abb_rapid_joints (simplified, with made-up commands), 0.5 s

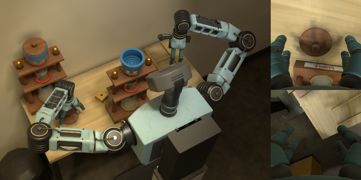R joints 131 64 -92 122 125 -109 94, 327 -226 331, 0 0 -100, 87 -50 0, 83, tips 19 -50 131, 19 49 131, -19 49 131, -19 -49 131. L joints 111 67 -123 117 91 -74 -33, 418 284 68, 0 -1 -100, -18 98 -1, 112, tips 18 65 131, 19 -65 131, -19 -65 131, -19 65 131. Torso joints 605. Camera -500 546 1671, 46 -32 -83, -50 -87 6
T_ROB_R: MoveAbsJ [131.4,64.0,-92.3,122.3,125.3,-108.7,93.8], v10, fine, tool0;
T_ROB_R: g_MoveTo 82.7;
T_ROB_R: Set_thumb [18.9,-49.6,131.0];
T_ROB_R: Set_index [18.6,49.3,130.7];
T_ROB_R: Set_middle [-18.6,49.4,131.1];
T_ROB_R: Set_ring [-18.6,-49.1,130.9];
T_ROB_L: MoveAbsJ [110.7,67.3,-123.2,116.6,90.9,-73.6,-32.9], v10, fine, tool0;
T_ROB_L: g_MoveTo 111.7;
T_ROB_L: Set_thumb [18.5,65.0,131.1];
T_ROB_L: Set_index [18.6,-65.4,131.0];
T_ROB_L: Set_middle [-18.6,-65.3,131.3];
T_ROB_L: Set_ring [-18.6,65.0,130.8];
Set_torso [604.6];

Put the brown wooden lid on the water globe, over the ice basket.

T_ROB_R: g_MoveTo 82.2;
T_ROB_R: Set_thumb [18.9,-49.8,131.0];
T_ROB_R: Set_index [18.6,49.4,130.8];
T_ROB_R: Set_ring [-18.6,-49.2,130.9];
T_ROB_L: MoveAbsJ [110.6,67.2,-123.2,116.5,90.8,-73.5,-32.9], v10, fine, tool0;
T_ROB_L: g_MoveTo 83.1;
T_ROB_L: Set_thumb [18.5,47.7,131.4];
T_ROB_L: Set_index [18.6,-49.0,131.4];
T_ROB_L: Set_middle [-18.6,-49.8,131.7];
T_ROB_L: Set_ring [-18.6,46.9,131.2];
